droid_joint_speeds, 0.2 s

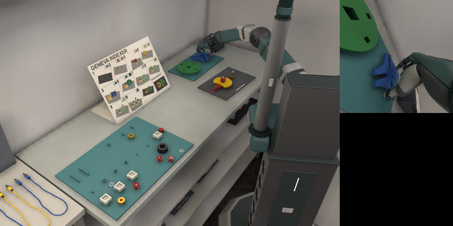R joints -32 60 57 11 -36, 744 426 44, 46 -13 -88, 49 86 13, 51, tips 15 2 125, 15 92 126, 6 43 74. Torso joints 592. Base. Camera -1110 404 960, 79 11 -60, 13 -99 -1

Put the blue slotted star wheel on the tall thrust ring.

[0.00, 0.06, 0.01, -0.07, 0.00, 0.47, 0.000, 0.000, 0.000, 0.000, 0.000, 0.000, 0.000, 0.000, 0.000, 0.000, 0.000, 0.000, 0.00]
